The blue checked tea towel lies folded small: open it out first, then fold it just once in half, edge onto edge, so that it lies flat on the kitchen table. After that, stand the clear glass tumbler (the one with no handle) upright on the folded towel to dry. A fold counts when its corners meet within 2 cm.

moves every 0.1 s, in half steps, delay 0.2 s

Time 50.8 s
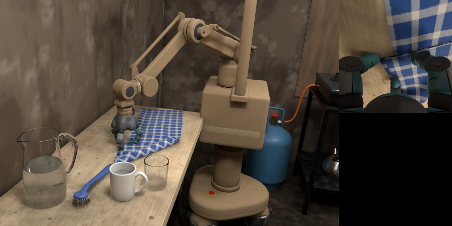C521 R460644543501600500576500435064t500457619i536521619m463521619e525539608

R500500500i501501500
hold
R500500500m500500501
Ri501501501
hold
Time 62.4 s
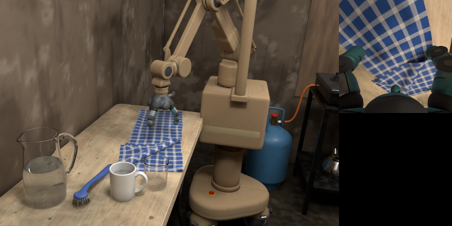C521 R494628567499600499551500414114t500433619i558534619m442534619e543506620

R486516572
R490528554500504500500
R495542528
R497548511
R500548503
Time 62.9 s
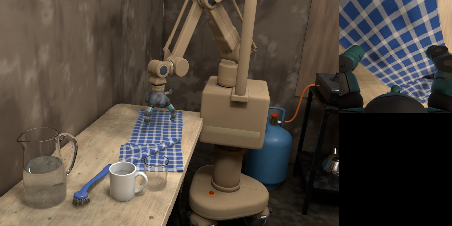C521 R490634585500600499546500411116t500432619i559534620m441534620e538505627

R500540500
R500524500
hold
hold
hold
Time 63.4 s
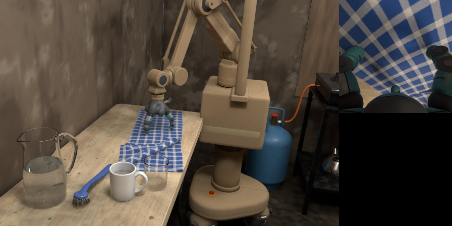C521 R490642585500600500546500411116t500432619i559534620m441534620e534511623

R500500500
R501504501
R501506501
R500506500
R500506500
R500506500
R500506500
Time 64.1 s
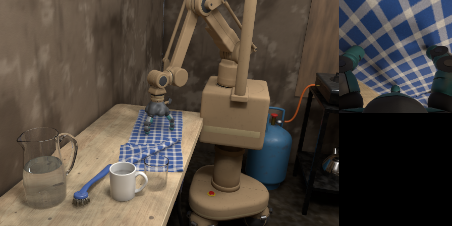C521 R490644585500600500546500411116t500432619i559534620m441534620e533512623

R500506500
R500506500
R500500500
hold
hold
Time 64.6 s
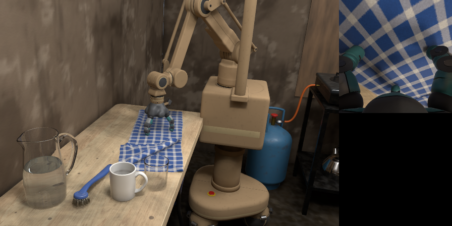C521 R490645585500600500546500411116t500432619i559534620m441534620e532513622

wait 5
R501502501
R511502505501506501500
R521502510501512501500
R528502511501514501500
R530502512499514501500
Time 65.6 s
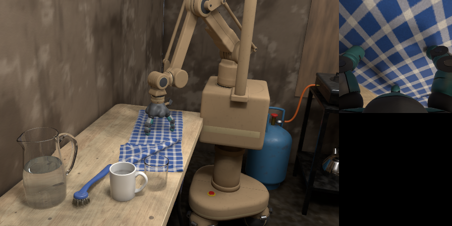C521 R491645586500600500544500410116t500432619i559534620m441534620e533512622

R528502511500514503500
R526502511501512501500
R518502507501508501500
hold
R501502501
